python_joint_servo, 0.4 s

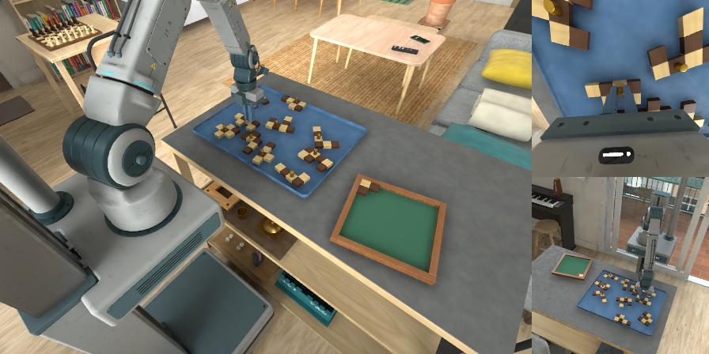R joints -16 48 1 102 -2 30 17, 554 145 32, 0 0 -100, 2 -100 0, 11. Torso joints 580. Base. Camera -40 -448 637, 50 44 -74, 64 -77 -3
arm.servo_j([-0.273, 0.830, 0.018, 1.783, -0.032, 0.532, 0.288])
arm.gripper.move(0.011)
torso.move(0.580)
base.move(0.000, 0.000, 0.000)

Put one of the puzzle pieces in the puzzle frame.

arm.servo_j([-0.273, 0.798, 0.019, 1.788, -0.031, 0.560, 0.288])
arm.gripper.move(0.000)
